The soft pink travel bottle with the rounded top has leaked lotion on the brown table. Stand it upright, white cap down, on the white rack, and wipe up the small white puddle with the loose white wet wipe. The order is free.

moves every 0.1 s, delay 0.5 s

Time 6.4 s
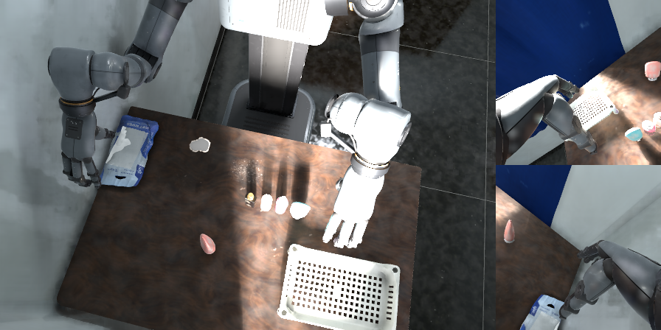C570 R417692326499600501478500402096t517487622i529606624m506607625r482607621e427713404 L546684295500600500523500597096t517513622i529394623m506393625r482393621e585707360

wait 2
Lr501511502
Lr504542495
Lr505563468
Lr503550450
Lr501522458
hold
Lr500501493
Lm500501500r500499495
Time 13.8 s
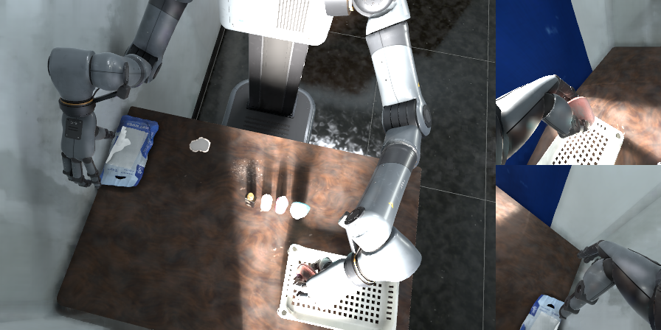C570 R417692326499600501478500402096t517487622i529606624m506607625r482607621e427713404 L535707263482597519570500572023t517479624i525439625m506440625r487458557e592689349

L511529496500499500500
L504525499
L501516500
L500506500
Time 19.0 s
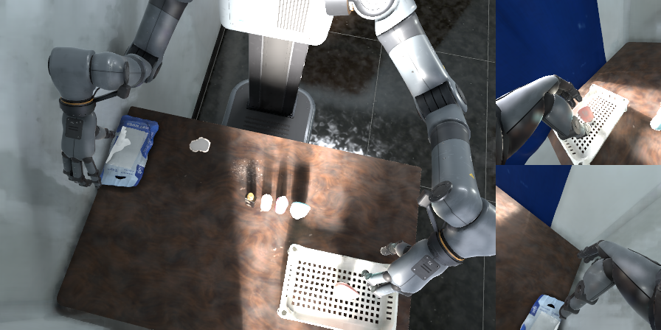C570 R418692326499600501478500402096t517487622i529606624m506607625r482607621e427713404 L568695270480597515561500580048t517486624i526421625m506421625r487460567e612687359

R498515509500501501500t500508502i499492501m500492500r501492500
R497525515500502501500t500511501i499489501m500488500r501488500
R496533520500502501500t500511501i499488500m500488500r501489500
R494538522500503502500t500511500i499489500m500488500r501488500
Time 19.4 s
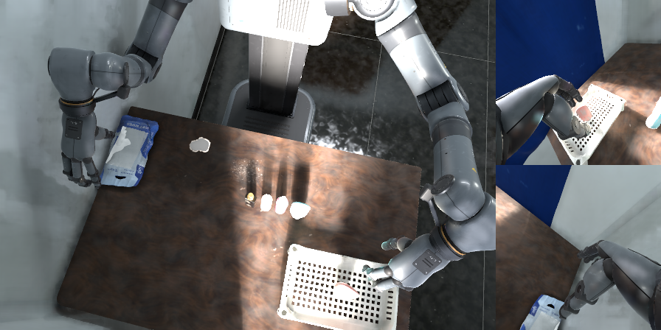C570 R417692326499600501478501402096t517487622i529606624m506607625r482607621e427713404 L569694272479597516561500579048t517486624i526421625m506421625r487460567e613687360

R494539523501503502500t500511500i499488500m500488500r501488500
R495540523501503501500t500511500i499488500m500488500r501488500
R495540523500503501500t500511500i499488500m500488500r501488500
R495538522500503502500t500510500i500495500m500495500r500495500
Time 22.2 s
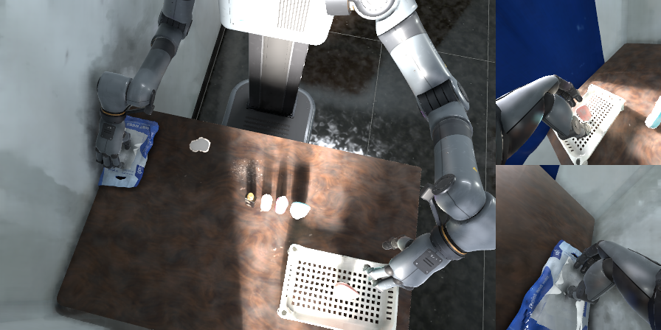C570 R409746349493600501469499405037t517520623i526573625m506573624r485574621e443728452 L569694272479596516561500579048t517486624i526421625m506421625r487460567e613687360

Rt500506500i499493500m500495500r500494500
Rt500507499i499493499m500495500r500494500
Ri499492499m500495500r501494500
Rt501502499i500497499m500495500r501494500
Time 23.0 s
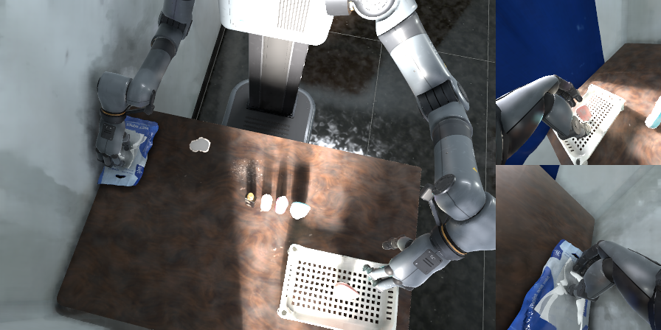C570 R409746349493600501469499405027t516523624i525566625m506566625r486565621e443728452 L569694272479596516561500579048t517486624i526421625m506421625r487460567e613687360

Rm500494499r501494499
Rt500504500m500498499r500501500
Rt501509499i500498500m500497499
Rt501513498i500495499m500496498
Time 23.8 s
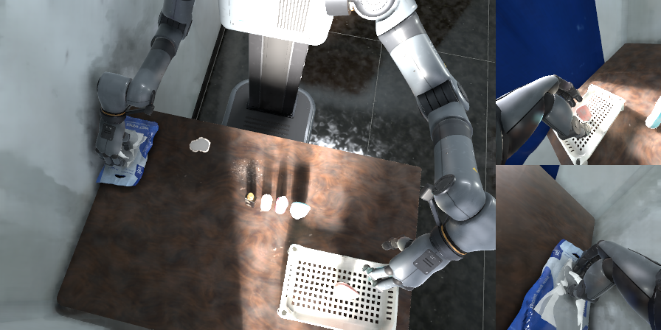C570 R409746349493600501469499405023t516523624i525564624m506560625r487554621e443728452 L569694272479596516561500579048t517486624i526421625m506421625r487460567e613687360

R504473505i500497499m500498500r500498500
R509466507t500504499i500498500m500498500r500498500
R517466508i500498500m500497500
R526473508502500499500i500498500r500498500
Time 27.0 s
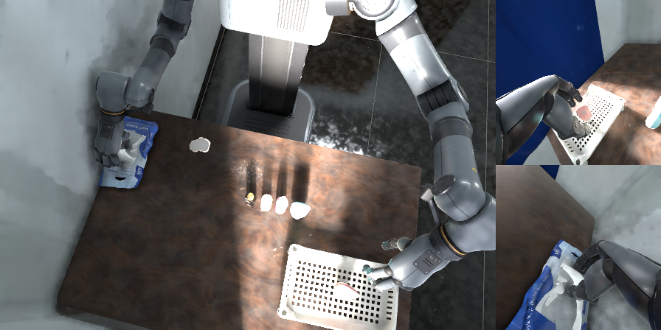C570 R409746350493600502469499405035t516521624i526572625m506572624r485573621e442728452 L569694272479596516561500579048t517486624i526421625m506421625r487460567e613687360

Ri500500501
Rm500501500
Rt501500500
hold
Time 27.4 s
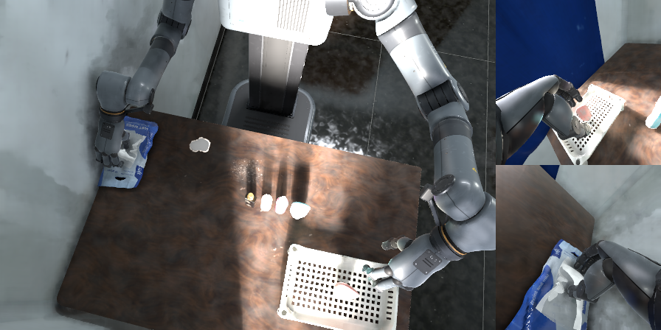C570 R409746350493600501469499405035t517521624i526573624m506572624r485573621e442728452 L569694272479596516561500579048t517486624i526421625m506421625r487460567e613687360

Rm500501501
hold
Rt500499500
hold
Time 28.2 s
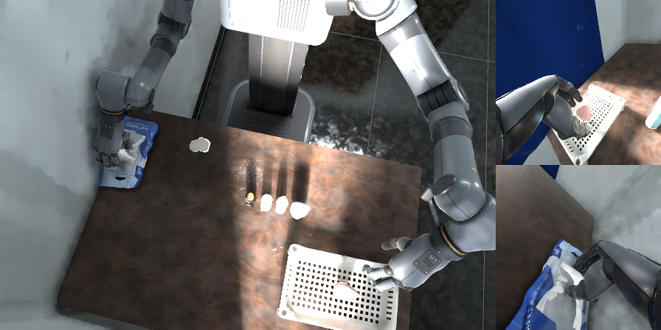C570 R409746350493600501469499405035t517521624i526572625m506573625r485573621e443728452 L569694272479596516561500579048t517486624i526421625m506421625r487460567e613687360

hold
hold
hold
hold
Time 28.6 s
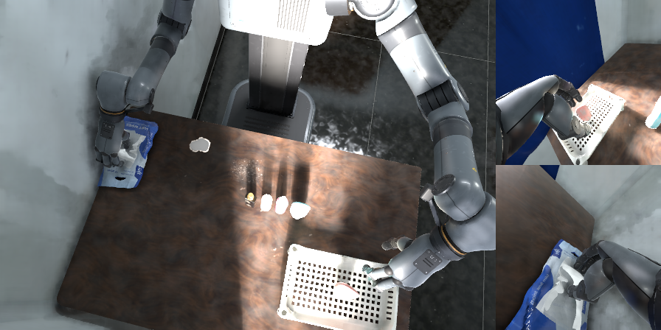C570 R409746350493600501469499405035t517521623i526572625m506573625r485573621e443728452 L569694272479596516561500579048t517486624i526421625m506421625r487460567e613687360

hold
hold
hold
hold
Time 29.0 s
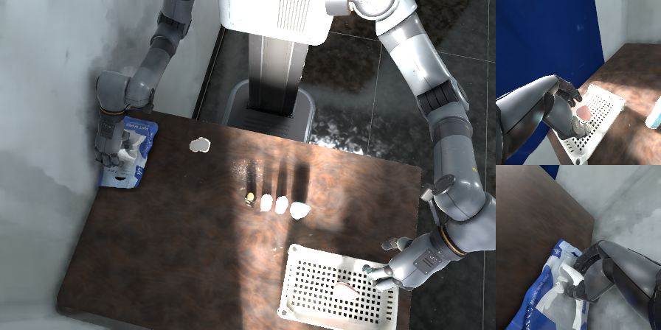C570 R409746350493600501469499405035t517521623i526572625m506573625r485573621e443728452 L569694272479596516561500579048t517486624i526421625m506421625r487460567e613687360

hold
hold
hold
Rm500501500
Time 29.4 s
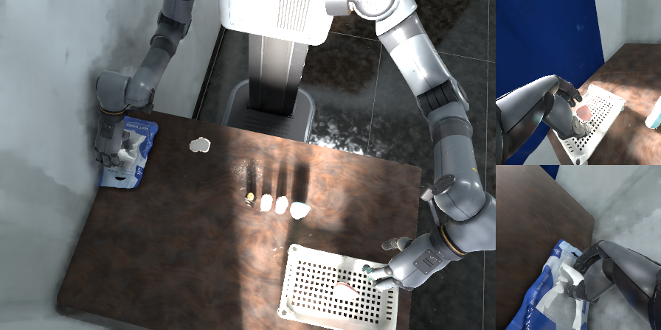C570 R409746350493600501469499405035t517521623i526572625m506573625r485573621e443728452 L569694272479596516561500579048t517486624i526421625m506421625r487460567e613687360

hold
hold
hold
Ri500501500
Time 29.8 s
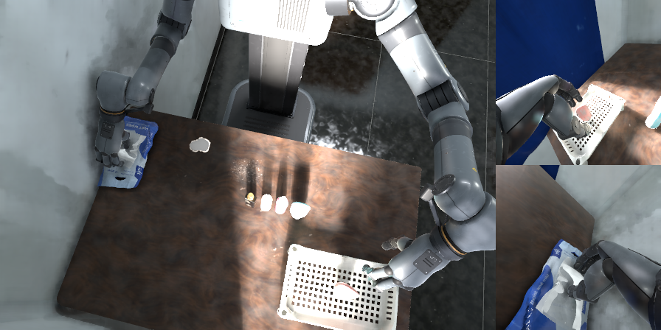C570 R409746350493600501469499405035t517521623i526572625m506573625r485573621e443728452 L569694272479596516561500579048t517486624i526421625m506421625r487460567e613687360

Rt500500501
hold
hold
hold
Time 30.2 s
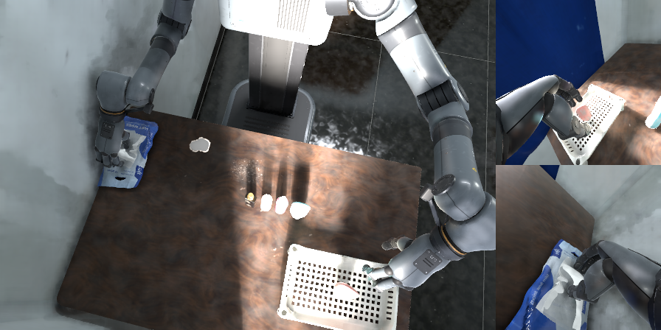C570 R409746350493600501469499405035t517521623i526572625m506573624r485573621e443728452 L569694272479596516561500579048t517486624i526421625m506421625r487460567e613687360

hold
Rt500499500
hold
hold
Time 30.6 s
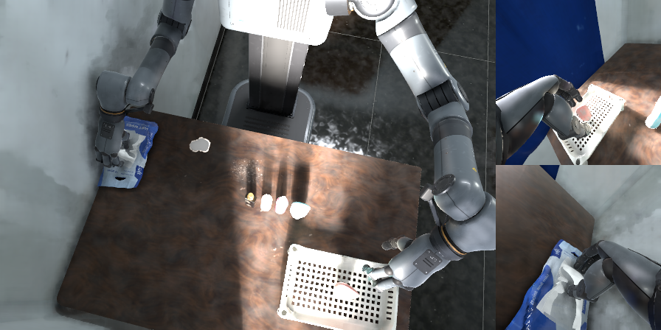C570 R409746350493600501469499405035t517521624i526573625m506573624r485573621e443728452 L569694272479596516561500579048t517486624i526421625m506421625r487460567e613687360

Rt500499500
Rt501499499m500500501
Ri500500499
hold
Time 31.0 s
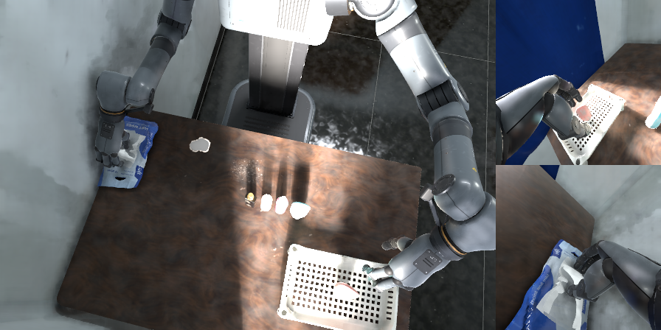C570 R409746350493600501469499405035t517521624i526573625m506573624r485573621e442728452 L569694272479596516561500579048t517486624i526421625m506421625r487460567e613687360

Rt500499500
Ri500502501m500499500r500499500
Rt500504500i500500501m500498500r500495500
Rt500508499i500497500m500497499
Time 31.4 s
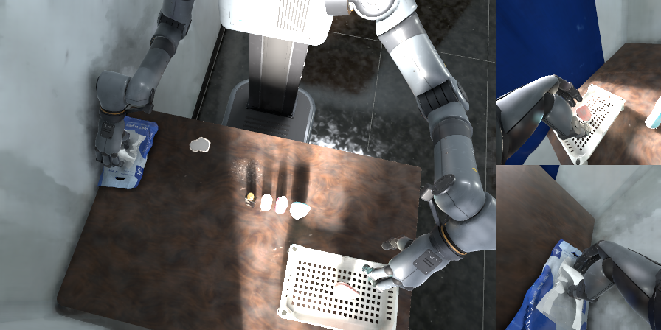C570 R409746350493600501469499405035t517521623i526573624m506572625r485573621e442728452 L569694272479596516561500579048t517486624i526421625m506421625r487460567e613687360

R500503500t501510499i500495500m500496499r500496500
Rt501509498r500497500
R499502500t501508499i500496500m500497500
Rt501507499i500496499m500497500r500497500
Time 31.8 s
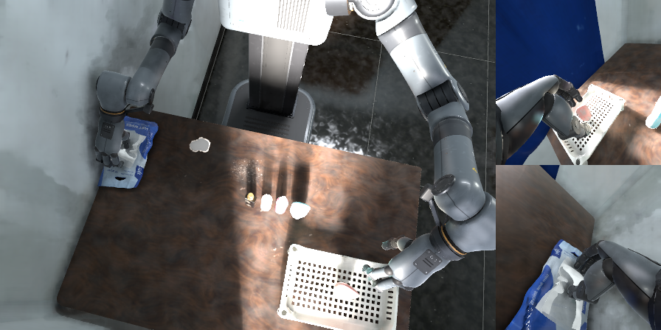C570 R409746350493600501469499405035t517521623i526573624m506572625r485572621e442728452 L569694272479596516561500579048t517486624i526421625m506421625r487460567e613687360

Rt501506499m500497500
R500502500t500506499i500497500m500497500r500497500
Rt500506499i500497500m500497500
Rm500497500r500498500
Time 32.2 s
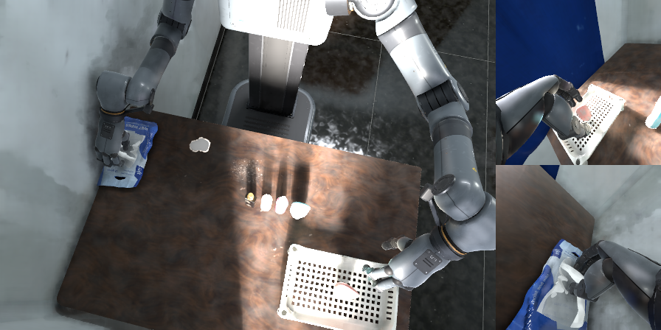C570 R409746350493600502469499405024t517528622i526569624m506568624r486566621e442728452 L569694272479596516561500579048t517486624i526421625m506421625r487460567e613687360

Rt501506499i500497499m500497499r500498500
R499502500i500497499m500497499r500498500
Rt501505499r500498500
Rt501505499i500497500m500498500
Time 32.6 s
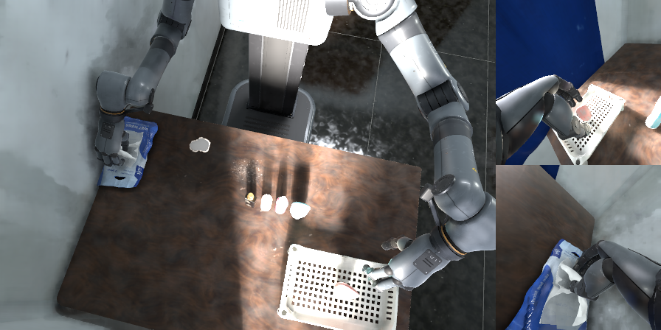C570 R409746350493600502469499405017t517531622i525566624m506565624r486563621e442728452 L569694272479596516561500579048t517486624i526421625m506421625r487460567e613687360

hold
Rm500498500r500499500
Rt500505499i500497499r500498500
Rm500498500
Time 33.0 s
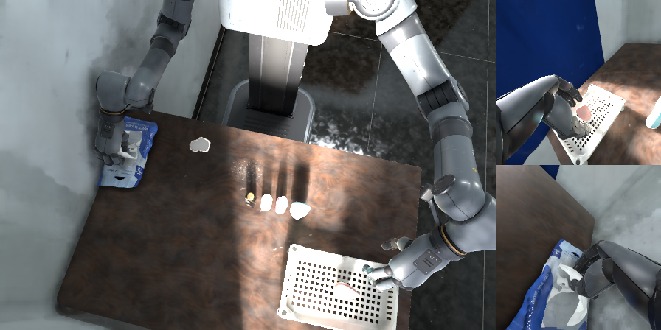C570 R409746350493600502469499405013t517534622i525564623m506562623r486561621e442728452 L569694272479596516561500579048t517486624i526421625m506421625r487460567e613687360

hold
Ri500498500r500499500
Rt501504499i500498500m500499500
Ri500498500
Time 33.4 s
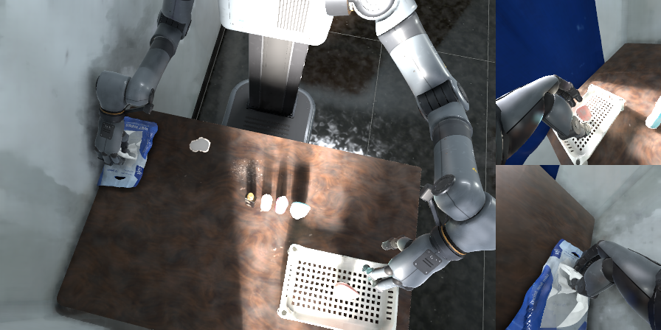C570 R409746350493600502469499405010t517536622i525563624m506560623r486560621e442728452 L569694272479596516561500579048t517486624i526421625m506421625r487460567e613687360

Ri500498500m500498500r500499500
R500501500t500505499i500498500
R500500500r500499500
R499500500i500498500m500499500r500499500
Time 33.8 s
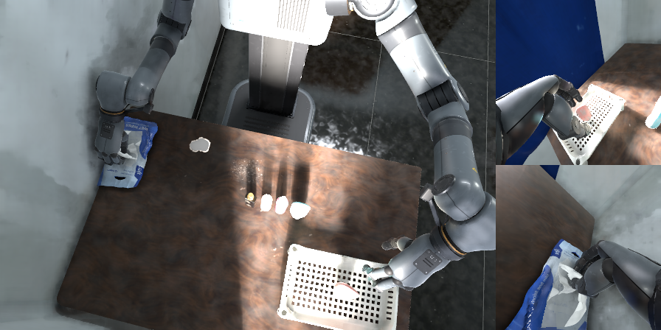C570 R409746350493600502469499405006t517537622i525560623m506559623r486558621e442728452 L569694272479596516561500579048t517486624i526421625m506421625r487460567e613687360

R499500500t501504499i500498500m500499500r500498500
R500499500m500498500
R500499500t500503499i500498499
Rm500498500r500499500
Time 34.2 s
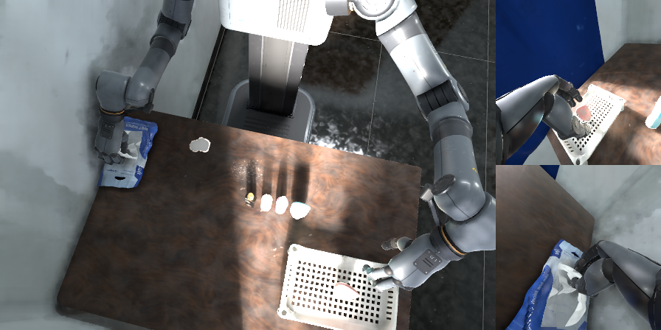C570 R409745350493600502469500405003t517538622i525559623m506558623r487557621e442728452 L569694272479596516561500579048t517486624i526421625m506421625r487460567e613687360

hold
hold
Rr500499500
hold
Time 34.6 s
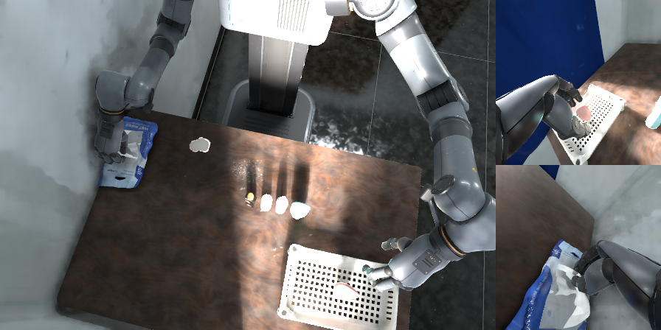C570 R409745350493600502469500405000t518541621i524557623m506556623r487555621e442728452 L569694272479596516561500579048t517486624i526421625m506421625r487460567e613687360

R499499500
R500498500
R500498500
hold
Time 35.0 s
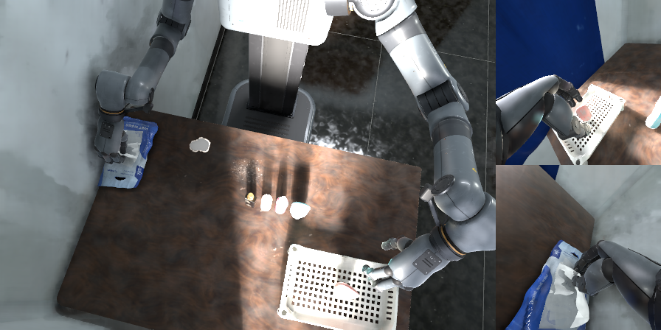C570 R409745350493600502469500405000t517541621i524557623m506555624r487554621e442728452 L569694272479596516561500579048t517486624i526421625m506421625r487460567e613687360

hold
Rt501503499
hold
hold
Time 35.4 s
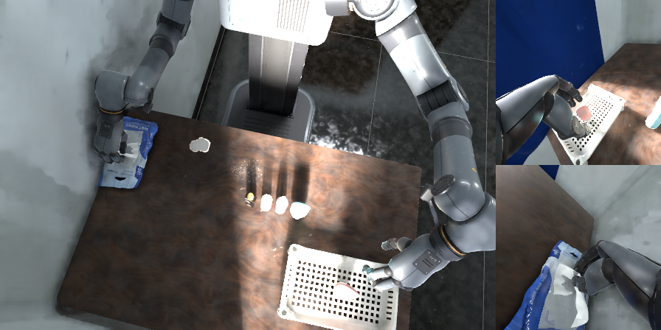C570 R409744350493600502469500405000t517541621i524557623m506555624r487554621e442728452 L569694272479596516561500579048t517486624i526421625m506421625r487460567e613687360

R500495500
R500489500
R501485501
R502483502
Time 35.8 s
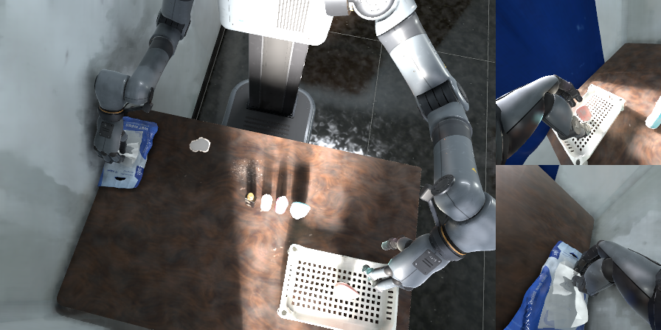C570 R409744350493600502469500405000t517542621i524557623m506555624r487554621e442728452 L569694272479596516561500579048t517486624i526421625m506421625r487460567e613687360

R503479503
R505477504
R505478505i500498500
R504483504
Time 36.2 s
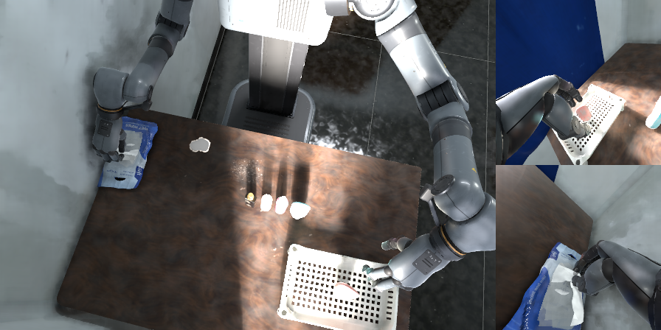C570 R409741350493600502469500405000t518542621i524557623m506555624r487554621e441728451 L569694272479596516561500579048t517486624i526421625m506421625r487460567e613687360

R502491502t500501500
Rt499496503i500501502m500497501r500494500
R500500500i500500502r500498500
Rt499499502i500498501m500497501
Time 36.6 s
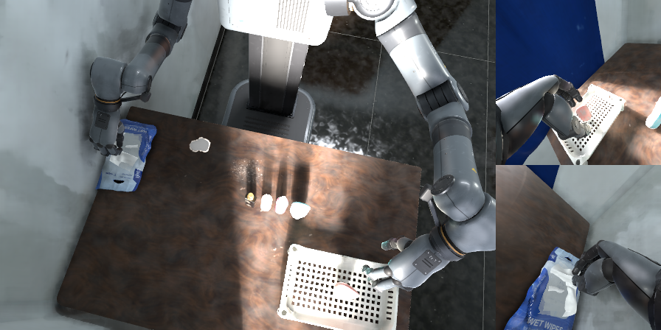C570 R410732351493600502469499405000t518543621i524557623m506555624r487554621e440727449 L569694272479596516561500579048t517486624i526421625m506421625r487460567e613687360

Rt500502501i499494500
Rt500503499i500497499m500499499
Rt501507498i500495498m500497499
Rt501510497i500494498m500497499
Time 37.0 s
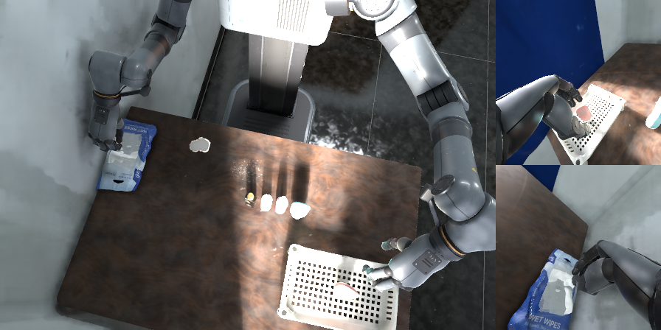C570 R411729352493600502469500405000t517541622i524557624m506553624r487551622e439727448 L569694272479596516561500579048t517486624i526421625m506421625r487460567e613687360

Rt501507498i500496499m500499500r500501500
Rt500497500i500503500m500506500r499507500
Rt500486500i501512500m500513500r499514500
Rt500482501i501513501m500516500r499516500
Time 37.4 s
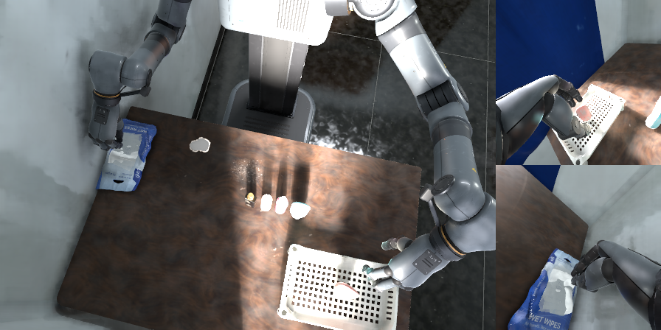C570 R411729352493600502469500405000t517541623i524553624m506551624r487552621e439727448 L569694272479596516561500579048t517486624i526421625m506421625r487460567e613687360

Rt500486500i501512500m500512500
hold
hold
hold
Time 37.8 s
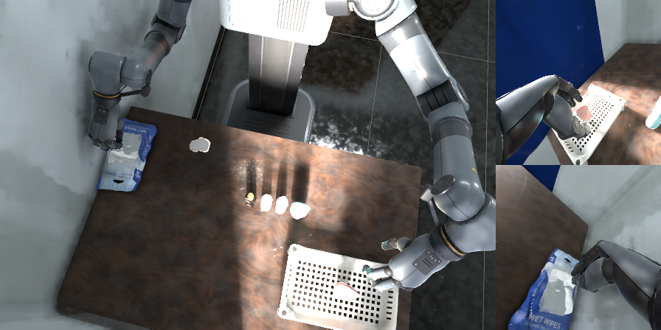C570 R411729352493600502469500405002t517538623i524557625m506557625r486559621e439727448 L569694272479596516561500579048t517486624i526421625m506421625r487460567e613687360

R499503498
R496510492500499500500
R493517489500498500500
R493521489500498500500
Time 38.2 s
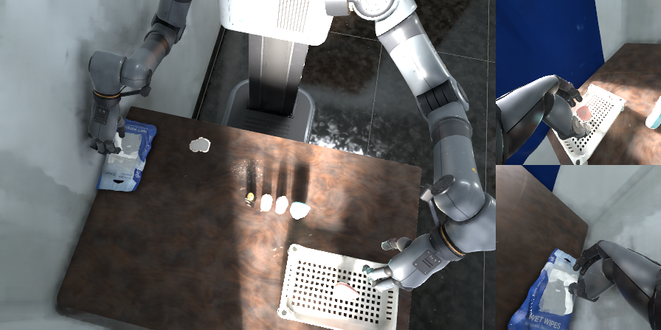C570 R411729352493600502469500405027t517525623i525568625m506569625r485569621e439727448 L569694272479596516561500579048t517486624i526421625m506421625r487460567e613687360

R494522491
R496520495
R498517499
R500515500
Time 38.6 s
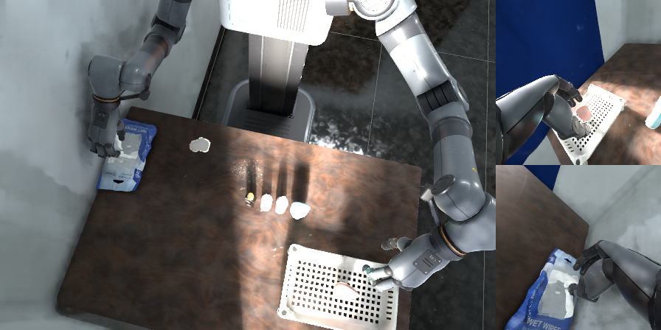C570 R410732350493600502470500405028t517525623i526569625m506569625r485570621e438727447 L569694272479596516561500579048t517486624i526421625m506421625r487460567e613687360

R500512500
R500506500
hold
hold
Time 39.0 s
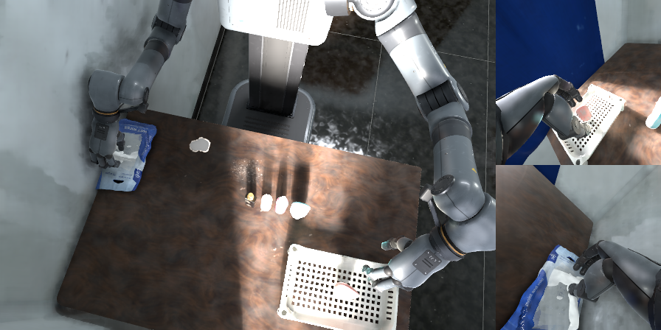C570 R408741347493600502471500404028t517525623i526569625m506569625r485570621e439727447 L569694272479597516561500579048t517486624i526421625m506421625r487460567e613687360

hold
hold
hold
Rt500505500i500495500m500495500r500495500
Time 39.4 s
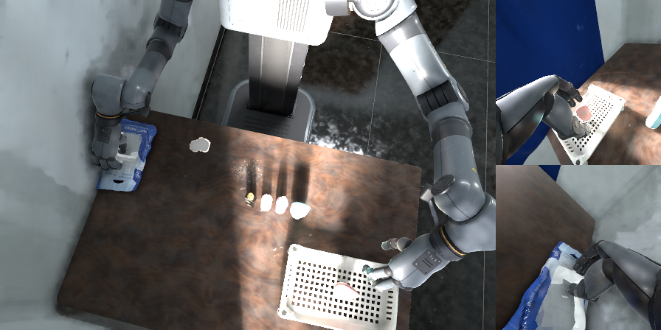C570 R408745347493600502471500404028t517525623i525569625m506569625r485570621e440728449 L569694272479596516561500579048t517486624i526421625m506421625r487460567e613687360

hold
Ri500495500m500495500r500494500
Rt500504500i499494500m500495500r501494500
Rm500495500r500494500
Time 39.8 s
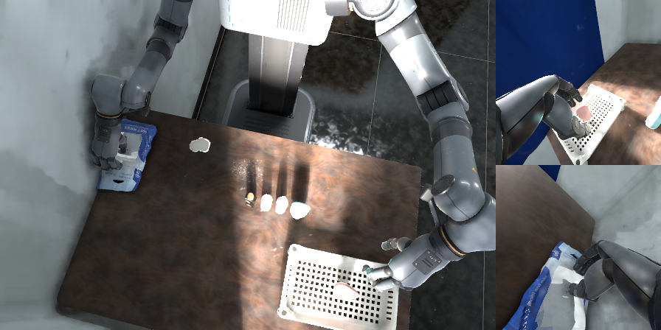C570 R408745347493600502471500404028t517525623i525569625m506569625r485570621e440728449 L569694272479596516561500579048t517486624i526421625m506421625r487460567e613687360

Rt500504500i499494500m500495500r501494500
Rt500505500i499493499m500495500r501494500
Rt500505500i499493499m500495500r501494500
Rt500506500i499494500m500495500r501494500
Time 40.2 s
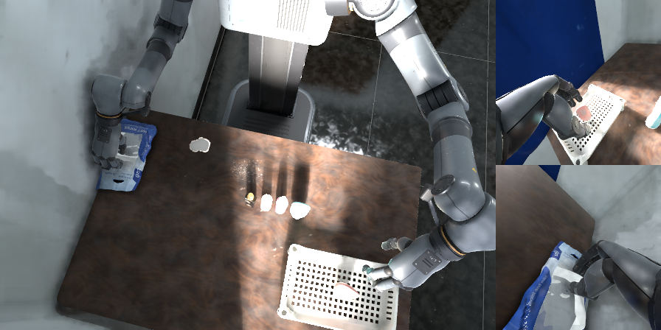C570 R408745347493600502471500404019t517529623i525564625m506563625r486564621e440728449 L569694272479596516561500579048t517486624i526421625m506421625r487460567e613687360

Rt500506500i499495500m500495500r501494499
Rt500507499i499493499m500494499r500495499
Rt501508499i499493498m500494499
Rt501508499r500498500
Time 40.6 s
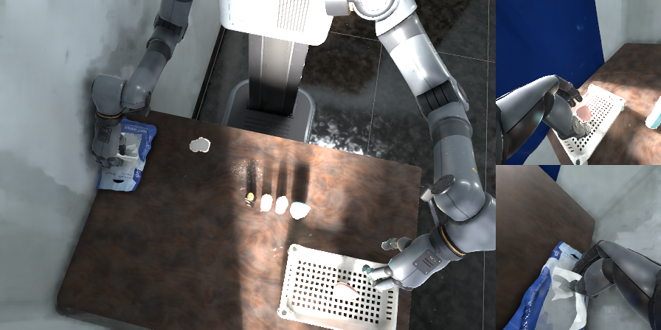C570 R408745347493600502471500404008t516532624i524556625m506556625r487555621e440728449 L569694272479596516561500579048t517486624i526421625m506421625r487460567e613687360

Rt501506498i500497499m500499499
Rt501511497i499494498m500497499
Rt502515495i499491497m500496498
hold
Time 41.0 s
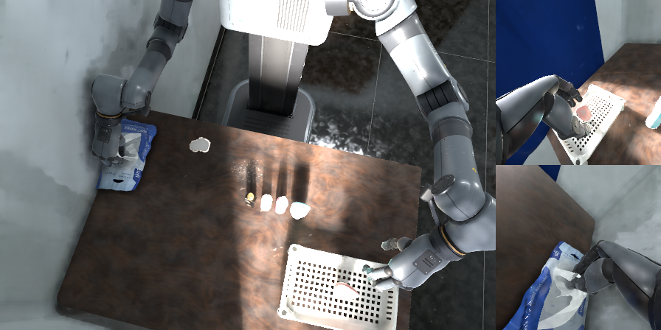C570 R408745347493600502471500404000t516536624i524551625m506550625r487548621e440728449 L569694272479596516561500579048t517486624i526421625m506421625r487460567e613687360

Rt502515495
hold
hold
R500493500
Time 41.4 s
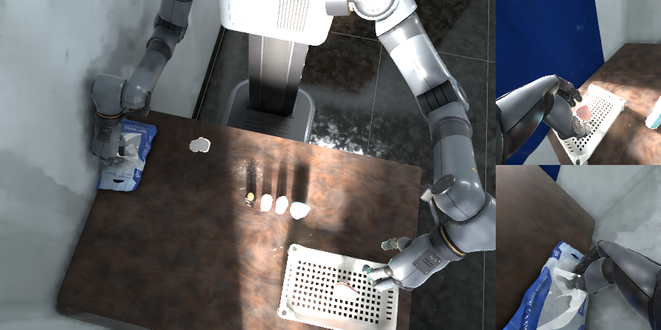C570 R408745347493600502471500404000t516536625i524551625m506550625r487547621e440728449 L569694272479596516561500579048t517486624i526421625m506421625r487460567e613687360

R500484500
R502475502
R507469505
R515466508
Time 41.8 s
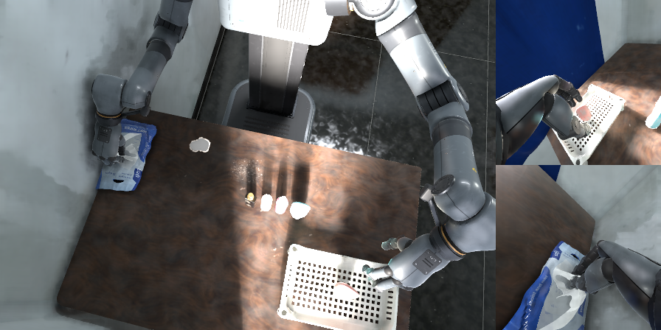C570 R408745347493600502471500404000t516536625i524551625m506550625r487547621e440728449 L569694272479596516561500579048t517486624i526421625m506421625r487460567e613687360

R523469509501500499500
R534482509503501497500
R544495508505503496500
R548501507506503496500
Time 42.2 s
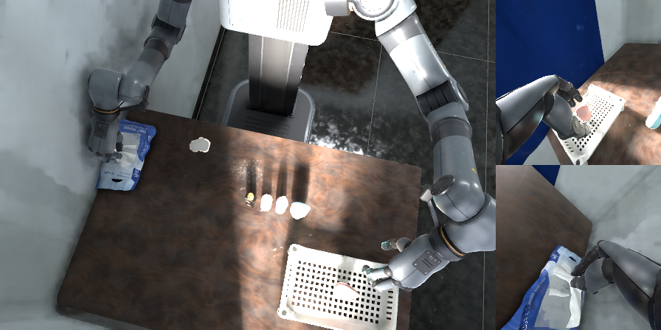C570 R409737347493600502471500404000t516536624i524551625m506550625r487547621e439727447 L568694272479596516561500579048t517486624i526421625m506421625r487460567e613687360

R549502506505503496500
R550502507505503496500
R550503508506502495500
R548503507505502495500
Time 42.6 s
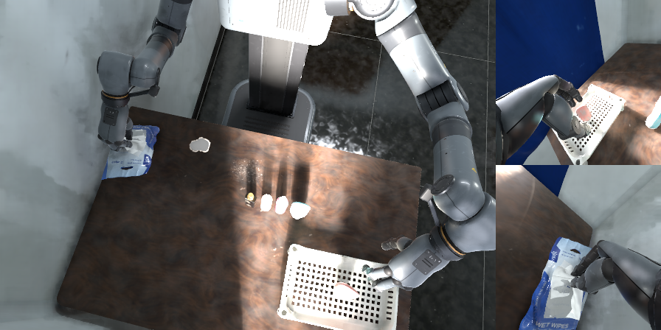C570 R421727352496600505469503405000t516536624i524551625m506550625r487547621e439728445 L568694272479597516561500579048t517486624i526421625m506421625r487460567e613687360

R545503506505503496500
R536502505504502497500
R524501504503501498500
R512500502
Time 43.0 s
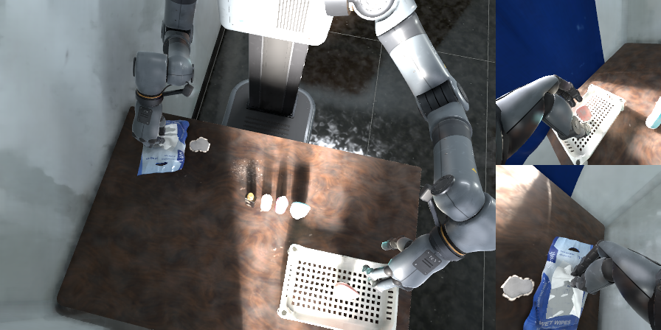C570 R443728355502599512465512407000t516536624i524551625m506550625r487547621e445730444 L569694272479597516561500579048t517486624i526421625m506421625r487460567e613687360

hold
hold
R500499500500500499500
hold
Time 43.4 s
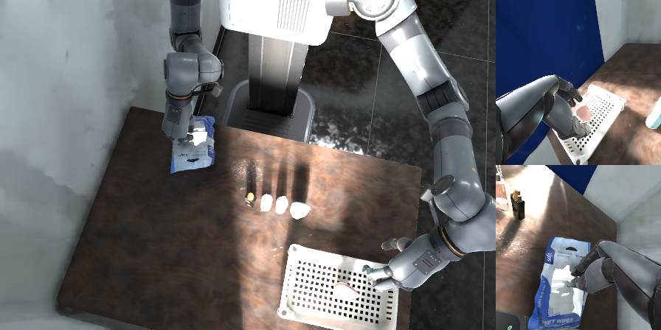C570 R460730358507598518463520409000t516536624i524551625m506550625r487547621e451731441 L569694272479596516561500579048t517486624i526421625m506421625r487460567e613687360

hold
hold
hold
hold
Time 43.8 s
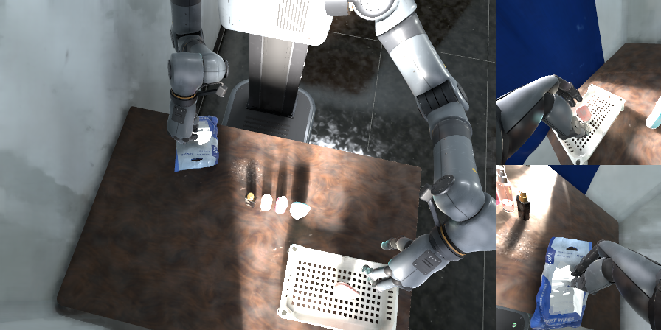C570 R462730358508598519463521410000t516536624i524551625m506550625r487547621e453731441 L568694272479597516561500579048t517486624i526421625m506421625r487460567e613687360

hold
hold
hold
hold
